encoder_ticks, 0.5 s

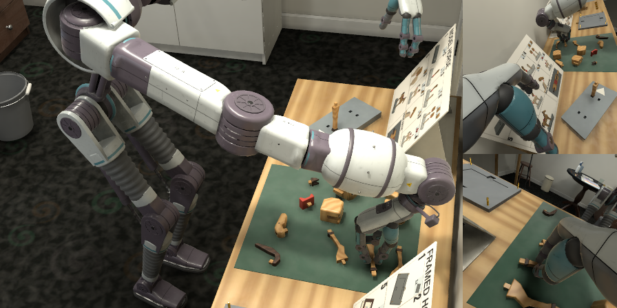R joints 103 15 -99 31 89 -112 -171, 841 -294 29, 4 -18 -98, -98 -19 0, 0, tips 21 46 153, 24 71 155, 9 54 83. L joints 78 57 -37 94 94 -83 -17, 715 336 249, -21 -10 -97, -66 75 6, 119, tips 21 14 152, 30 -130 154, 6 -130 154. Torso joints 466. Camera 1038 -1330 1290, -35 66 -66, 91 41 -7
3215,2215,920,2398,3064,778,100,0,21,46,153,24,71,155,9,54,83,2931,2695,1624,3114,3118,1099,1855,119,21,14,152,30,-130,154,6,-130,154,466

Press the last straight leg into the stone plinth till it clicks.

3248,2357,1004,2730,3139,838,473,0,23,57,149,26,58,150,9,55,79,2929,2695,1624,3113,3118,1100,1853,119,21,13,152,30,-130,154,6,-130,154,467
